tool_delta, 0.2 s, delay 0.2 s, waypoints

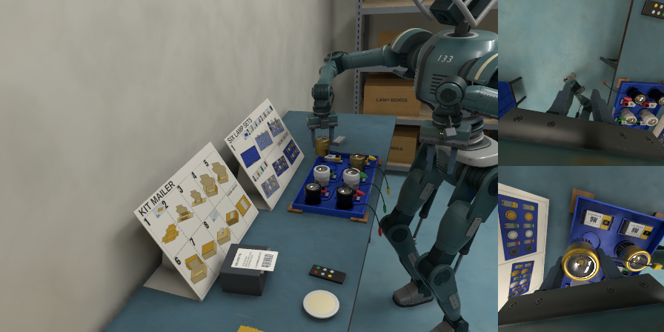R 223 688 1436, 0 100 0, 100 0 7, 58. L 453 548 931, 0 100 0, -85 0 53, 39. Base. Camera 1605, -5 47 88, 100 10 0

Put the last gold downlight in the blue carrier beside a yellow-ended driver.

R499503518500500497494 L500500500500500501500 B500500500
